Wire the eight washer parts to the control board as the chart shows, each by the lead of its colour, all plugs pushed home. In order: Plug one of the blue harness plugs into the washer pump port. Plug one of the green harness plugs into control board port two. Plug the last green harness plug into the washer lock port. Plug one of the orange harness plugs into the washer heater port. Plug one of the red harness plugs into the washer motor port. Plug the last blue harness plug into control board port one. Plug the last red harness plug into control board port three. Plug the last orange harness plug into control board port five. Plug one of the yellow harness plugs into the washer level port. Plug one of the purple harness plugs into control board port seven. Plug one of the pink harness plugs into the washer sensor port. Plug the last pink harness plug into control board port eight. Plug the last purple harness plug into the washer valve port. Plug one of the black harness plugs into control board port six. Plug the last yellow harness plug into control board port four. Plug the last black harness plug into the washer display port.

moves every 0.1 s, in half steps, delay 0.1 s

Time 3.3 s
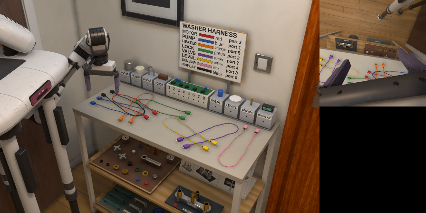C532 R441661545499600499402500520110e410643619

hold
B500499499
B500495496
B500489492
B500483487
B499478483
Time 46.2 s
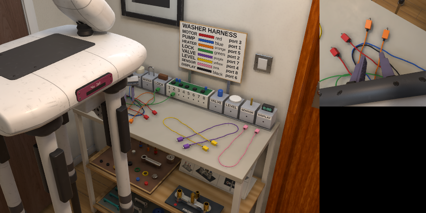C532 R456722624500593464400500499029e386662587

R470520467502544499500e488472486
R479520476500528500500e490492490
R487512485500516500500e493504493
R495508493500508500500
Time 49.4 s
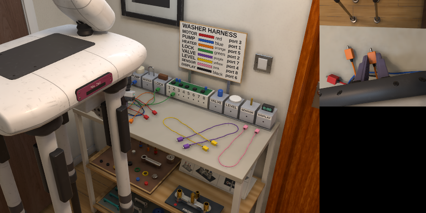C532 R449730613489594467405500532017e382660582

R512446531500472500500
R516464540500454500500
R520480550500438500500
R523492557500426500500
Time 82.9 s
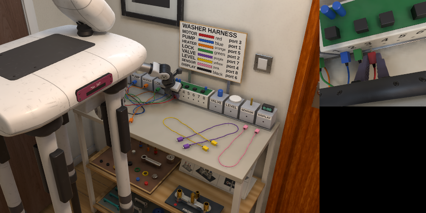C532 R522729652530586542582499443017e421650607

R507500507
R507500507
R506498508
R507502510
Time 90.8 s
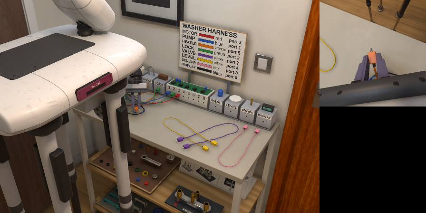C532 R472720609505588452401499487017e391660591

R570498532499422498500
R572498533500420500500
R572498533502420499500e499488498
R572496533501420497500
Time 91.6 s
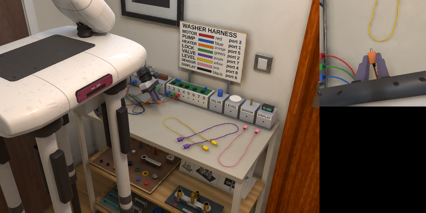C532 R501720623546587483468499405017e394655593

R570498532502422499500
R569500533502422496500
R569500533503422498500e573440532
R569498533502424499500e575480538
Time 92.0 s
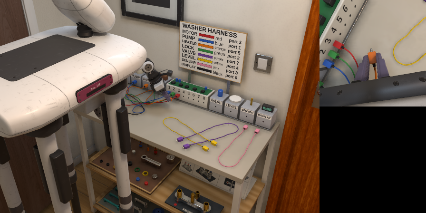C532 R516719630549587511523499403017e406642599

R568500531502426499500e582500541
R562506530502428499500e588510539
R553514527503438501500
R543524524503450501500
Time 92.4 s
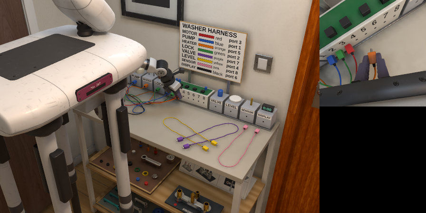C532 R529720637538586533567499426017e423643606

R528536520503468501500
R516540513502482499500
R507534507502490499500
R504520502
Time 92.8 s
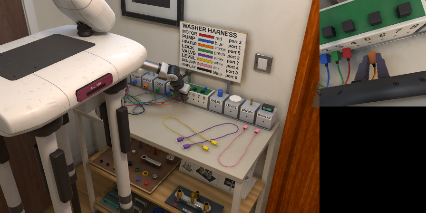C532 R534727641530586541581499442017e431648610

R500510500
hold
hold
R500500500
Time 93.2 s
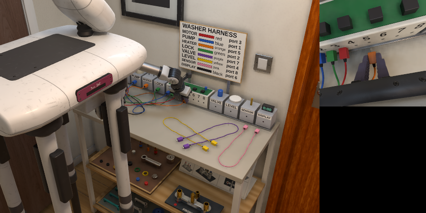C532 R534729641530586542582500443017e431649610

hold
R502498503
R506498508
R507498510
R507498510
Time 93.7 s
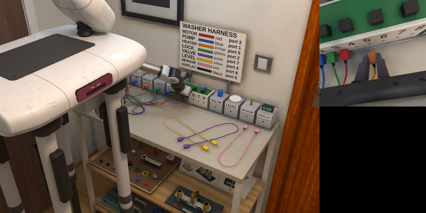C532 R535729642530586542582500443017e432649610

R507498510
R507498510
R507498510
R506498508
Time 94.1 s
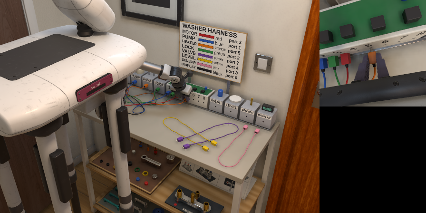C532 R536728644530586542582500443017e433649610

R506498508
R507498510
R509500513
R510500515
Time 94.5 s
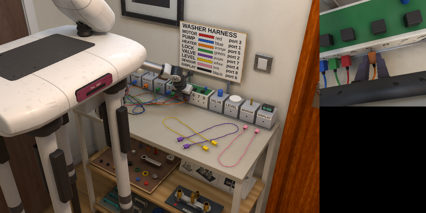C532 R537728645529586541582500443017e434650610

R511500516
R511500516
hold
hold
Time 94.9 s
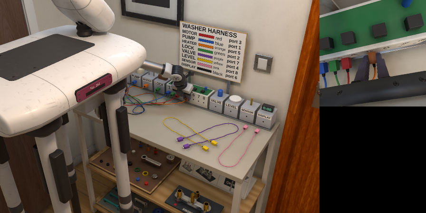C532 R537728646529587541582500443017e435650611

R506500508
R501500502503500498514
R501498502503500498507
R501498502
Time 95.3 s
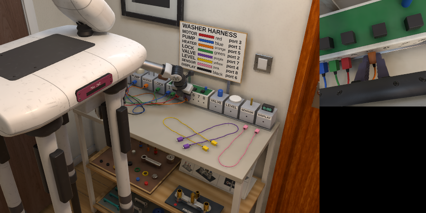C532 R537728646529586541582500443017e435650611

hold
R501498502
hold
hold
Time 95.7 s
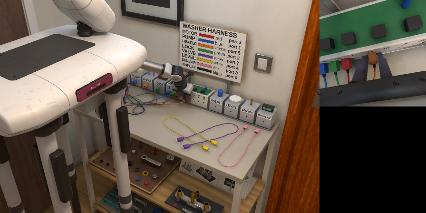C532 R538728646530586542582500443024e435650611

R498496497
R495488493
R492474488
R492464478500504500506
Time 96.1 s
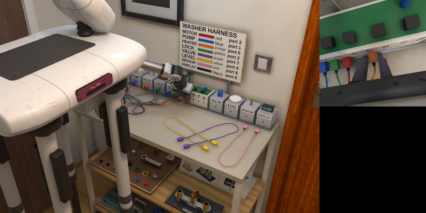C532 R537726644530586542582500443024e433648610

R496460462498516501500
R504466442498528501500e480466489
R513478420498544501500
R523492404498558501500
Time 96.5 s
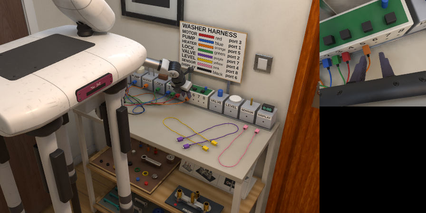C532 R537719636535586537573500432030e430644609

R530500392498570501500
R533502385498574501500
R535504381498576501500
R536504380498576501500
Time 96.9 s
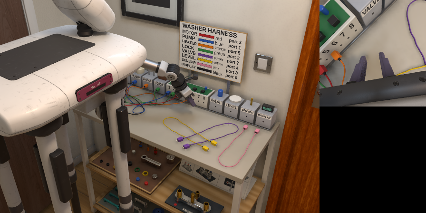C532 R544719610548587513527500404030e429643608

R538504382498576501500
R536502383499576503500
R534504384499578503500
R533506385499576503500
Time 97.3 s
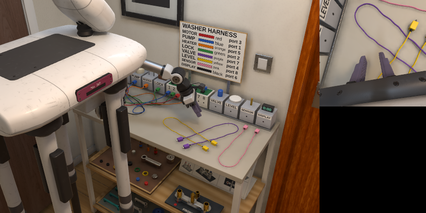C532 R550720589547588490480500402030e434645610

R532512391500570500500
R528518400500562500500
R522522419500548500500
R517522440500536500500
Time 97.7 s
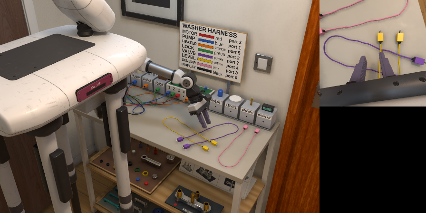C532 R556722567537588470437500422030e448652612

R509518464500522500500
R505512479500512500500
R502506492
hold
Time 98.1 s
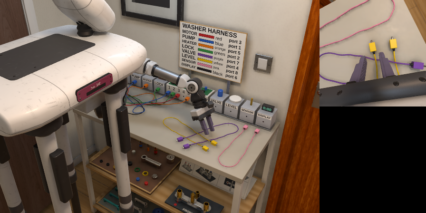C532 R558726560532588465427500432030e456656612

hold
hold
R503504498
R505512494
R511524488
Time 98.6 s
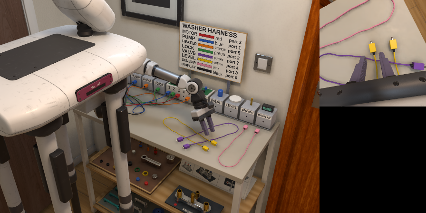C532 R558726559533588465427500432030e456656612

R514534485
R516540484500498500500
R516538484
R514530488
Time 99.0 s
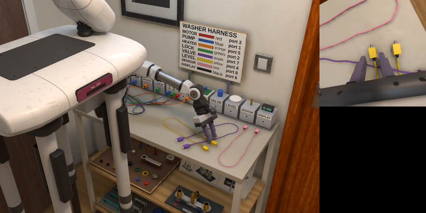C532 R561734556533588465428500431030e461660612

R509518492
R503508498
hold
R500500500
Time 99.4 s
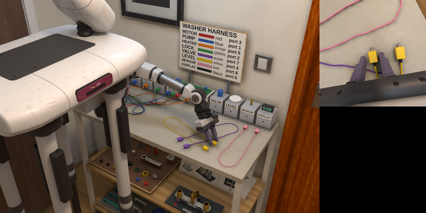C532 R562737555533588465428500431030e463662612

R500500500500500500470
hold
hold
hold
hold
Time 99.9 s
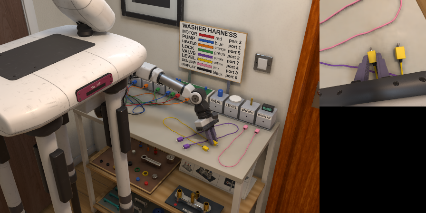C532 R562737555533588465428500431017e463662612

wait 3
R503492501
R504480502
R503462505
R505450507500498500500
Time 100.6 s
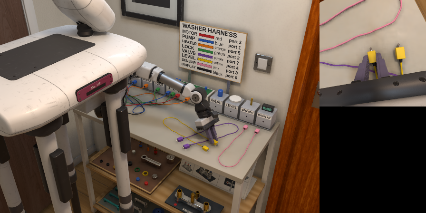C532 R563734555533588465428500431017e463660612

R507442514500490500500
R511442524498480501500
R519454538498464501500
R526468548500450500500
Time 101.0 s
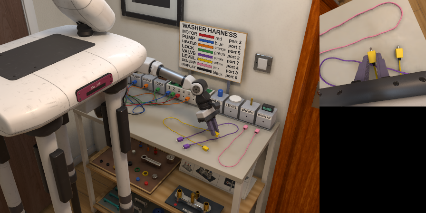C532 R565722559536588468435499424017e461653611

R530484557501436497500
R533492565501428497500
R533498569501424497500
R534498571501422497500
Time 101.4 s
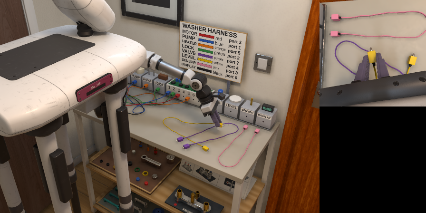C532 R571719571547587487475499403017e462644610

R533498572501422497500
R532498571501422497500
R530496569502422499500
R531496566502422499500
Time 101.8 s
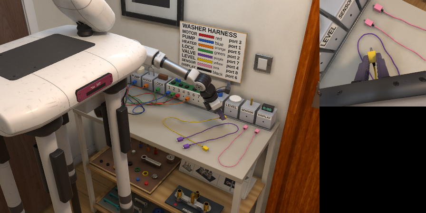C532 R578719586548587514529499404017e470642608

R530498562502426499500
R527504557502432499500
R521516548502444499500
R517530539502458499500
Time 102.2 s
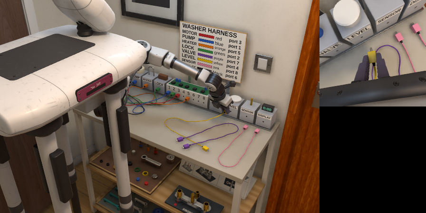C532 R583719598537586534568500426016e479643606

R511538526500474500500
R509538516500488500500
R506530508500496500500
R504522502500498500500
